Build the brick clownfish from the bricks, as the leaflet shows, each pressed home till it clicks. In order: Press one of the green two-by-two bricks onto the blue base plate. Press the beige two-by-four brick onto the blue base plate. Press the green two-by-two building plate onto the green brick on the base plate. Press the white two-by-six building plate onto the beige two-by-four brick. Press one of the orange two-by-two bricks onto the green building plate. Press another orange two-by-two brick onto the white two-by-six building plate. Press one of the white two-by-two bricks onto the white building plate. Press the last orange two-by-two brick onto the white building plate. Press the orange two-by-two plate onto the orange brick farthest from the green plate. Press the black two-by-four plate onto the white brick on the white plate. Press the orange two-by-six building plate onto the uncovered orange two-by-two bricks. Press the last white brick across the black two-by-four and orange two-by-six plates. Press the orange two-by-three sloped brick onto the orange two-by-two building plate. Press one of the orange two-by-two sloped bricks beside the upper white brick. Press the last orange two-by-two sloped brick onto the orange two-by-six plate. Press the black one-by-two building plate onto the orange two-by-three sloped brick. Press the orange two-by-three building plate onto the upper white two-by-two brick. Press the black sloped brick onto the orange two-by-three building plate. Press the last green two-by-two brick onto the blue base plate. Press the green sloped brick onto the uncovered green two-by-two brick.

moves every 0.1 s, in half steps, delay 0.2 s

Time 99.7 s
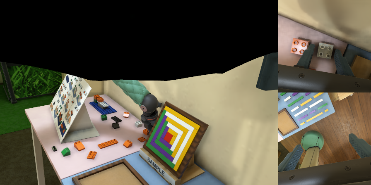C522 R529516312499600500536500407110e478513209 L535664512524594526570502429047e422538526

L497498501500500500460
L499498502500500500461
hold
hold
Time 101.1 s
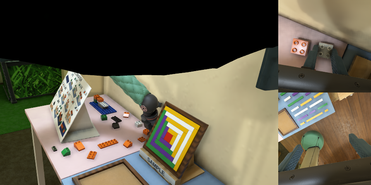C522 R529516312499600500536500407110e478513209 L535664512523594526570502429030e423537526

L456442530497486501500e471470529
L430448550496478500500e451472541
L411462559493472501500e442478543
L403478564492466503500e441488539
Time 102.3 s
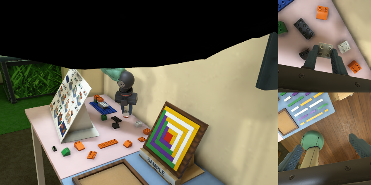C522 R529516312499600500536500407110e478513209 L494648542503596527599501486030e388524548

L421488585506450502500e466498510
L427490585506454502500e471500508
L430490588506456502500e476500506
L434494590507460503500
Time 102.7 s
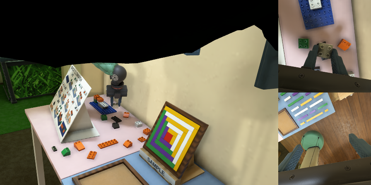C522 R528516313499600500536500407110e478513209 L477646559491596527597502524030e376522552

L436498591507466503500
L444506581506474500500
L452512571504482500500e496510499
L469522544502490501500e513514494
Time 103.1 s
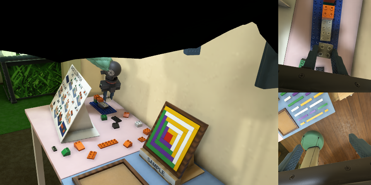C522 R529516313499600500536500407110e478513209 L466645575482595527588502548030e368522554

L482530523502494501500e527522492
L493530508
L497520501
L496508499
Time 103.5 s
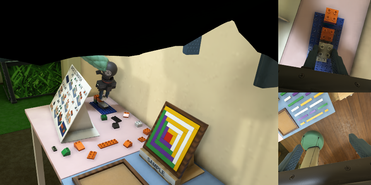C522 R528516313499600500536500407110e478513209 L457650588479594527581502558030e367523554

hold
L496496499
hold
hold
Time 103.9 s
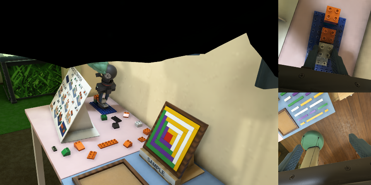C522 R529516313499600500536500407110e478513209 L457654589478594527581501559030e367525554

hold
L501496496
hold
hold
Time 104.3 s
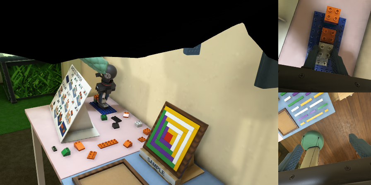C522 R529516313499600500536500407110e478513209 L457654589479594527581501559030e368525553

hold
L496500500
L495502502
L497502503
L497502501
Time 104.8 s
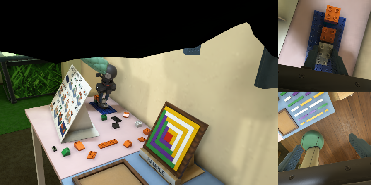C522 R528516313499600500536500407110e478513209 L457654589479594527581501559030e368525553

L496502500
L496502500
hold
hold
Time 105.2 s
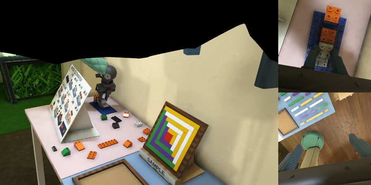C522 R529516313499600500536500407110e478513209 L456655589479594527581501559030e368526553

hold
L498496499
L498494499
hold
L498496499
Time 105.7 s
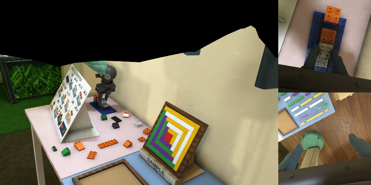C522 R529516313499600500536500407110e478513209 L456655589478594527581501559030e368526553

L498500499
L498502499
hold
L498500499
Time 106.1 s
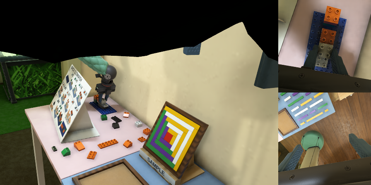C522 R528516313499600500536500407110e478513209 L456655589479594527581501559030e368526553

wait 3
L498502499
L498508499
L498512499
L498514499
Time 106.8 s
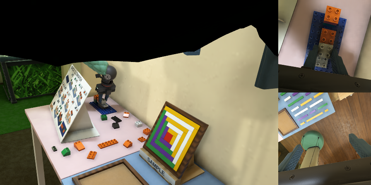C522 R528516313499600500536500407110e478513209 L456655589478594527581502559030e368526553

L498512499
L498514499
L498512499
L498508499
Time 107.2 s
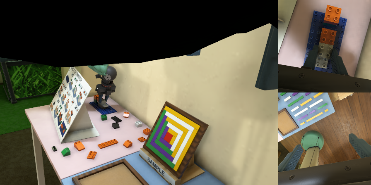C522 R528516312499600500536500407110e478513209 L456656589478594527581502559030e369527553

L498504499
L498502499
hold
hold
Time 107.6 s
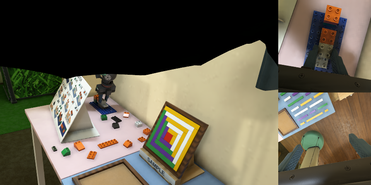C522 R529516312499600500536500407110e478513210 L456656589478594527581502559030e369527553

hold
L498496499500500500500
hold
hold
hold
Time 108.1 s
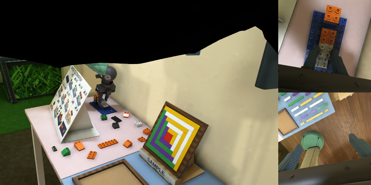C522 R529516312499600500536500407110e478513209 L456656589478594527581502559030e369527553

L498496499500500500515
hold
hold
L499498497
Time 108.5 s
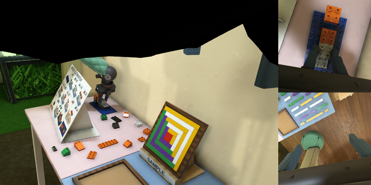C522 R528516313499600500536500407110e478513209 L456656590478594527581502559034e368527553

L499496497
L499488497501500498500
L501476498
L512468487500502500505
L525466471498508499500
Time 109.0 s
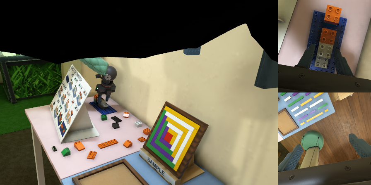C522 R529516313499600500536500407110e478513209 L456656589478594527581502559045e368526553

L548470450496518500497
L565476435494528500500e551502490
L581484421491538501500e560504485
L580490418489546500500e558508484
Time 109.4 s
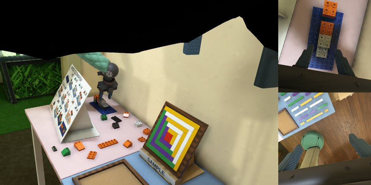C522 R528516313499600500536500407110e478513209 L461650585480594527584502554050e368524553

L582496414489554500500e563510482
L579500417490558498500
L581502416491562496500
L582504414493564497500e564518476
